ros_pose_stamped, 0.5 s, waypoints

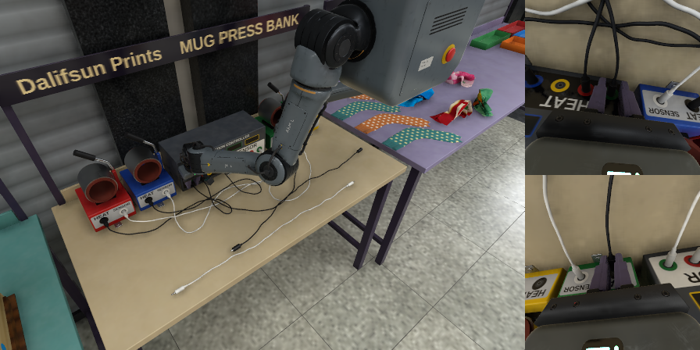R 461 -18 850, 25 0 -97, -1 100 0, 13. L 472 431 849, 35 0 -94, 0 100 0, 25. Base. Camera -450 789 1730, 59 -46 -66, -61 -79 0
right_pose: {position: {x: 0.4615, y: -0.0176, z: 0.8504}, orientation: {x: -0.004, y: 0.992, z: 0.001, w: 0.125}}
right_gripper: {position: 0.0130}
left_pose: {position: {x: 0.4718, y: 0.4313, z: 0.8489}, orientation: {x: 0.000, y: 0.984, z: -0.001, w: 0.180}}
left_gripper: {position: 0.0250}
base: {forward: 0.0000, left: 0.0000, turn_left: 0.000}

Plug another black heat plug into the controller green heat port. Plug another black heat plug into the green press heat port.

right_pose: {position: {x: 0.4672, y: -0.0183, z: 0.8496}, orientation: {x: 0.000, y: 0.992, z: -0.002, w: 0.128}}
right_gripper: {position: 0.0000}
left_pose: {position: {x: 0.4719, y: 0.4313, z: 0.8490}, orientation: {x: 0.000, y: 0.984, z: -0.001, w: 0.180}}
base: {forward: 0.0000, left: -0.0001, turn_left: 0.000}
